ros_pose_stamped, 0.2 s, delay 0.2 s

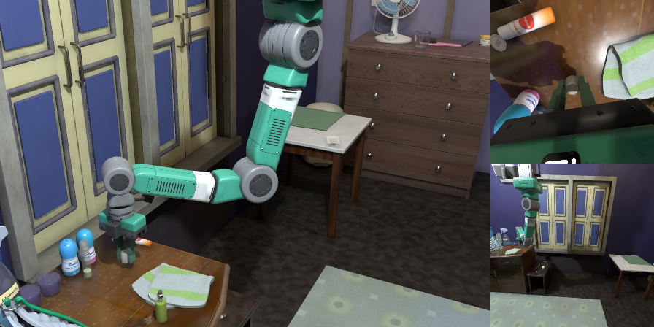R 339 -289 696, 1 0 -100, 0 100 0, 24. Base. Camera 1228 491 1470, -81 -41 -41, -45 89 0
pose: {position: {x: 0.3385, y: -0.2891, z: 0.6963}, orientation: {x: 0.001, y: 1.000, z: 0.000, w: 0.003}}
gripper: {position: 0.0240}
base: {forward: 0.0000, left: 0.0000, turn_left: 0.000}

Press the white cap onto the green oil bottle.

pose: {position: {x: 0.3485, y: -0.2743, z: 0.7511}, orientation: {x: 0.001, y: 1.000, z: 0.001, w: 0.002}}
gripper: {position: 0.0001}
